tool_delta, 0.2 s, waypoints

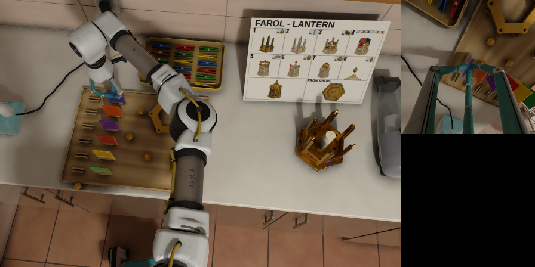R -298 1059 552, 0 100 0, -10 0 -99, 0, tips 0 -8 199, 5 4 199, -4 4 199. Base. Camera 2041, 0 93 36, 100 0 0

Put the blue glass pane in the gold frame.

R500500488500500500508t500514495i485490493m515489492 B500500500
